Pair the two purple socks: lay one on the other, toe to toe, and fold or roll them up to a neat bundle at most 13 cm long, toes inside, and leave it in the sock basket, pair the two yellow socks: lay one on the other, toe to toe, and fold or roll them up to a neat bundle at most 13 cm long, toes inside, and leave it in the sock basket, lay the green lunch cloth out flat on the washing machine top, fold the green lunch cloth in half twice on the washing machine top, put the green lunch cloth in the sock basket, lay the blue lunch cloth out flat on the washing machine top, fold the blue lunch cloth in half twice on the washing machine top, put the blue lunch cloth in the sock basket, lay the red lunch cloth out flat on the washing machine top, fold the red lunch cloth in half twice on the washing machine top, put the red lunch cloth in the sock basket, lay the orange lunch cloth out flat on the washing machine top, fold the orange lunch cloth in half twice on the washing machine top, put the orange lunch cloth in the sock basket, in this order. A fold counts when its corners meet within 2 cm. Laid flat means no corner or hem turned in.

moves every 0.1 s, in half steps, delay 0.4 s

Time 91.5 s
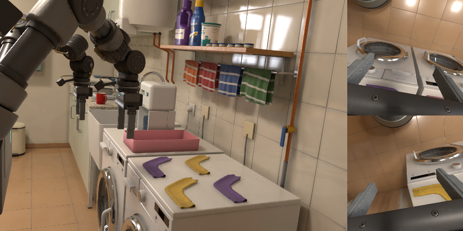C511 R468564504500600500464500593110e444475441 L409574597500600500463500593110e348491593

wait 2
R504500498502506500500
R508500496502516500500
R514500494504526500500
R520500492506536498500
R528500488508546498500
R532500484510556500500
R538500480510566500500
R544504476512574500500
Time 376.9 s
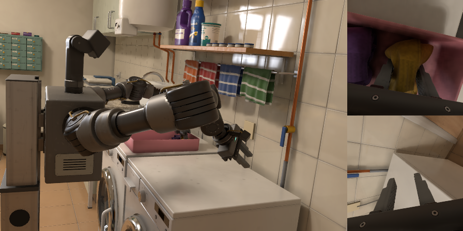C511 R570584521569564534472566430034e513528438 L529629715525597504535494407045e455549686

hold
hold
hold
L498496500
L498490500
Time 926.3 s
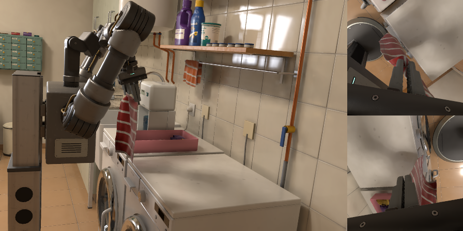C511 R468553596527596510410529467002e469479528 L452552638526596487585471457009e408488708

R526520506500500498500 L524518508
R538518510 L538518514498500498500
R550516512500500496500 L548516516498500496500
R556514514500500496500 L554516518
R560514516502502494500 L558514518498498496500e524514502
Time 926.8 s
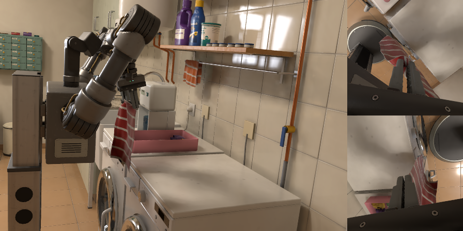C511 R467560597525596510410527467002e474481532 L452560640523596487584474452009e413491710

R562516516 L562516518498498496500
R562518514500500496500 L560518518
R562522514e524518512 L558522518
R564528513 L560526518
R564534513 L562532518502496500500
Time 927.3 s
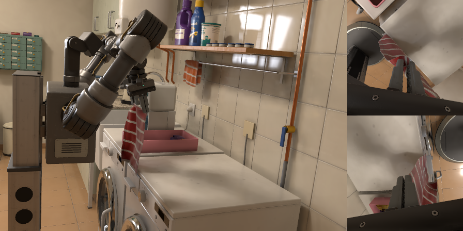C511 R480564601528596511410530467002e480485535 L465564643525596485583471453009e419495711

R568540515500502502500 L566542519502494500500
R572548515498502504500 L572548519502494502500
R574552515498500504500 L574552519504492504500e552526484
R574552517498500504500 L572552519504492504500e550524478
R566548513 L564548517504492504500
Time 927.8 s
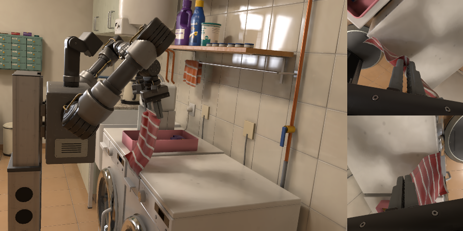C511 R495571605528595510411530467002e488491539 L480571648526595485583470453009e429501711

R556542512498500502500 L554542514502492504500
R542532508498500502500 L540532512502494502500
R530522506 L526522508502496500500
R514512502 L514510504
L504502502
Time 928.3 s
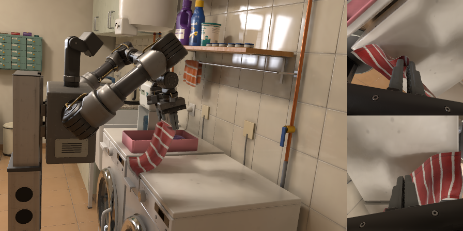C511 R512584609524597509409526467002e498502543 L497583652522597488587475457009e442508706

hold
R502498498
hold
hold
hold
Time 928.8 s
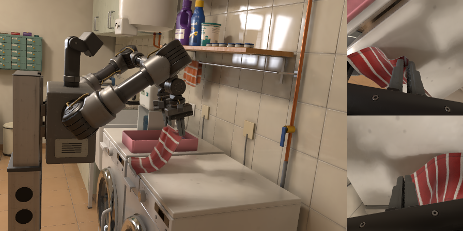C511 R517588610523597509409524466002e501504545 L502587653522597490588476459009e444510705

hold
hold
hold
hold
hold
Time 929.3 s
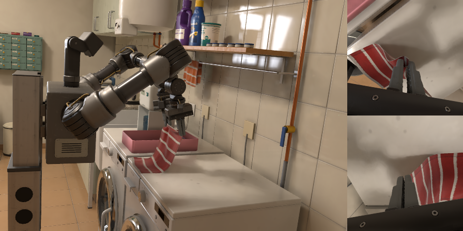C511 R518587610523597509409525467002e500504545 L502587653522597490588476459009e444510705

R506506500498500502500e498500506 L506506502502500502500
R516516504e504506508 L516514504
R530528506498500504500 L528528506502498504500
R542538508498500506500 L540538510502496506500
R552550510496500506500 L550548512502496506500
R558556514496500506500 L556554514504496506500
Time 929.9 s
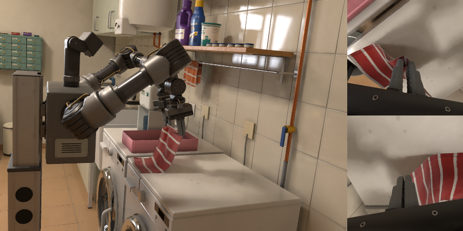C511 R518588611522597508409524466002e501505545 L502588653521597490588476459009e446511704

R560558514496500508500 L558558514504496506500
R560558514498500508500 L558558516504496508500
R554554514498500508500 L552554516504496508500
R550550514496500506500 L546550514504496506500
R544546516496500506500 L540544516504498506500
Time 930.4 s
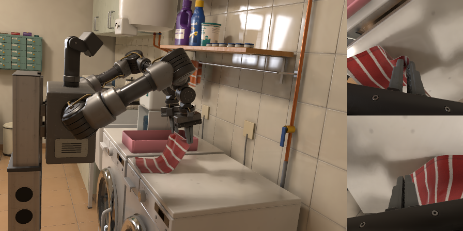C511 R530599613517598506408518466002e507515552 L514599656516598493590482461009e456519698

R538544516498500506500 L536542518504498506500
R536542516498500506500 L534542516504498506500
R538542516496500508500 L534544514504498508500
R536544516496500508500 L532542516504498508500
R534542518496500508500 L530542518504496508500
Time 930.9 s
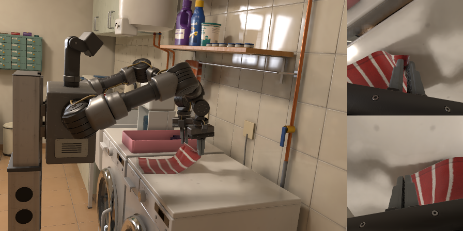C511 R543612617510599504407510465002e510526561 L526612660510599496592490463009e465528688

R528536516498500506500 L526536516504496506500
R524530514498500504500 L522530512504498506500
R518520508498502502500 L516520508
R512514504498500502500 L510512506502500502500
R506506502 L504506504
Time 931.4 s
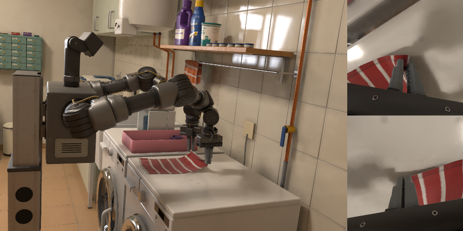C511 R551622621503600501406503465002e510536572 L533622663503600498594496465009e471537679

R500502502500500500500
hold
hold
hold
hold
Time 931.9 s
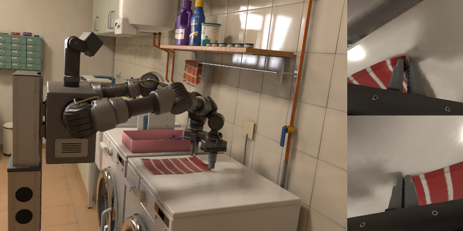C511 R555627623500600500406500465002e507544581 L537627665500600500594500466008e474543671

R502498498 L502498502
L502498504
R504496498 L502496504
R506496498 L504496506
R506496498 L504496506
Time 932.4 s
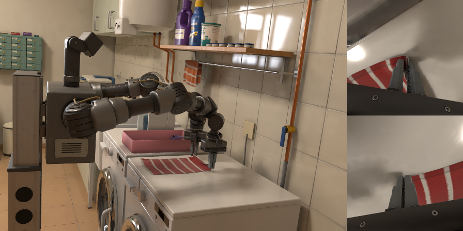C511 R555627623500600500406500465002e507544581 L537627665500600500594500466008e474543671

R504498496 L502498506
L500498504
hold
hold
R502502498 L500502504
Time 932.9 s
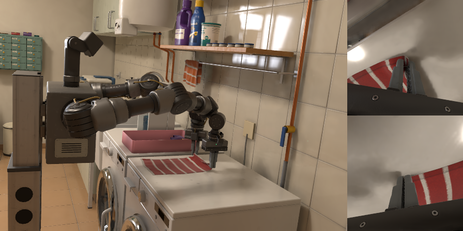C511 R556626623500600500406500465002e507544581 L538626666500600500594500466009e475544670

R502506500 L500506502
R500510500 L500510500
R500514500 L500512500
R500512502 L502512500
R500510502500500500508 L502510500500500500510
hold
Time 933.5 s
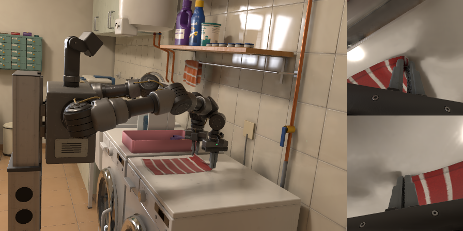C511 R556626623500600501406500465002e507544581 L538626666500600500594500466009e475544670

hold
L498500498500500500491
hold
hold
hold
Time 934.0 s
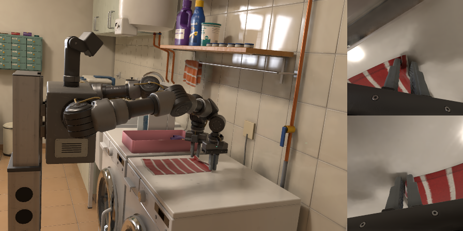C511 R556629623500600501406500466010e507546582 L539629666500600500594500466019e475546669

hold
R500500500500500500510 L500498500500500500509
hold
hold
hold
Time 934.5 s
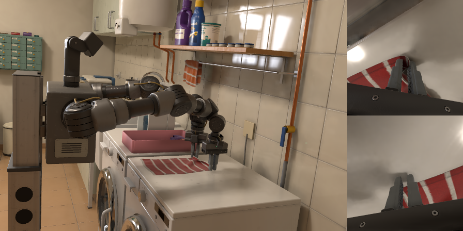C511 R556629623500600500406500465010e507546582 L538629666500600500594500466012e475546669

hold
hold
L500500500
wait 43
R498498500500500500509 L500500500500500500508
L500498500500498500500
R498498500500500498518 L498498498500494498513
R498496500 L498496498500492498500
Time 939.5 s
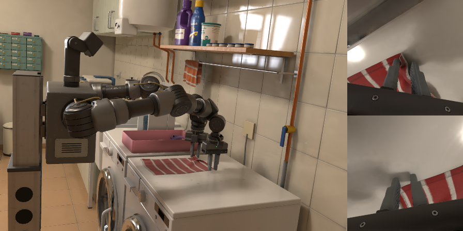C511 R556629623500600500406500466020e507546582 L539629666500600500594500466021e475546669

R498494500500500498508 L498494500500490498509
R498496498500500498500 L498496500500490498500
L498498500498492498500
R500498498
hold
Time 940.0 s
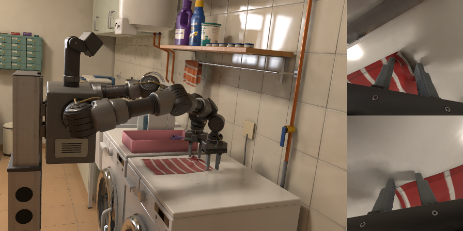C511 R556628623501600500406501465046e507545581 L538628666501600500596499471047e475545670

hold
hold
R500494500 L500494500500498500500
R500488502 L500486502500494500500
R498478502502500498500 L500478502500492498500
R498472502 L500472502500488498500
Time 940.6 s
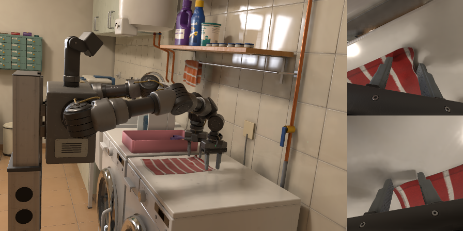C511 R556628623501600500406502465046e508544580 L538628666502600499597498474047e475545672

R498468500500500498500 L500468502500486498500
R498468502500500498500 L500466500500484498500
R496468502 L498468502500480498500
R492468500502500498500 L492470502500476498500
R486468498 L488468498500472498500
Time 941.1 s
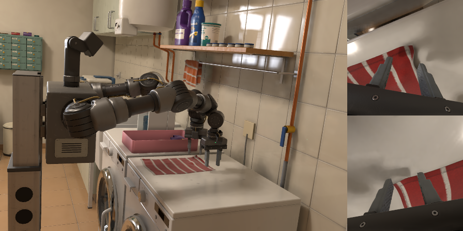C511 R555623623503600501406503465046e507541579 L538622666503600499598497482047e474542673

R482464494500500496500 L484464496500468498500
R476464494 L480464496500466498500e484466522
R476464494500500498500 L478466496500464498500e482462522
R476470494502500498500 L478468496500466498500e482464520
R478474494 L480472494500470498500e484466514
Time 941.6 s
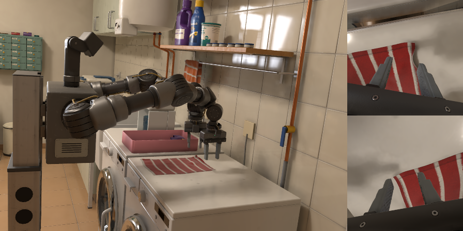C511 R553614623505600502406505466046e507534576 L536614666505600500600495504047e472537676

R484482496 L484482496500478500500
R488488498 L490488498500484500500
R494494500 L494494500
L498498500
hold
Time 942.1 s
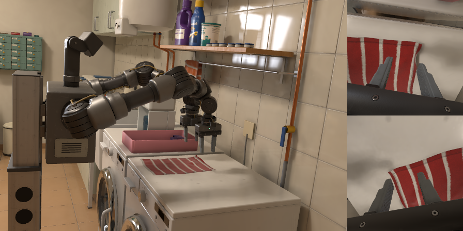C511 R547607622507600503406507466046e507526569 L531607665507600502595493531047e467528681

hold
hold
R502504502 L502504502
R504510504 L504510504500500502500
R508518508502500502500 L508518504
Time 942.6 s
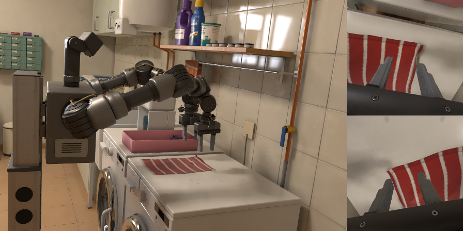C511 R547606622506600503406507466046e507526569 L531606665507600502594493534047e467528681

R512526512502500504500 L512526506498500504500
R516534514504500506500 L516534508498500504500
R520538516504500506500 L518538510498500504500
R520540518504500506500 L518540510498500504500
R520540520504500506500 L520542510498500504500
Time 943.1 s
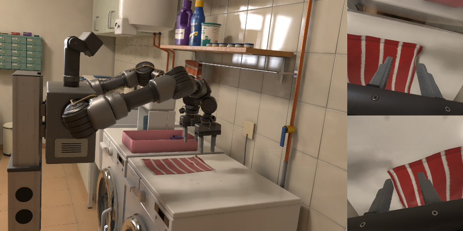C511 R548609623505600504406506466046e507529571 L532609666505600502594495534047e469531680

R520540518504500506500 L518542510498500504500
R520540516504500506500 L518540510500500504500
R520536516504500504500 L516536510500500504500
R516530514504500504500 L514530508500500504500
R512522510 L510520506
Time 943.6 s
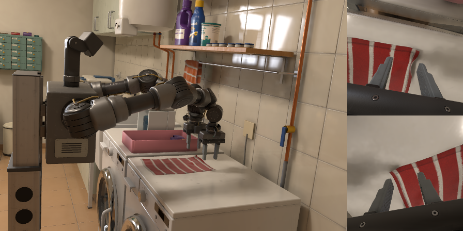C511 R553619628499600507406501466046e507540579 L537620668501600500594499535047e474541673

R506514506 L508512504
R502506504 L504506502500500500500
hold
hold
hold
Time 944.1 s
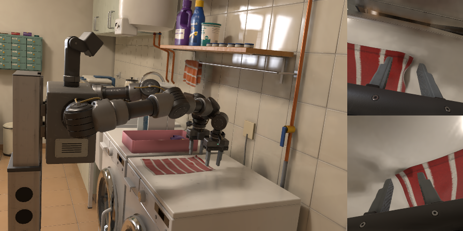C511 R557626631496599509406499466046e505550586 L540626670498600500594502535047e476550665

hold
hold
R502500498
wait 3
R500502500 L500502500
R500506500 L500506500
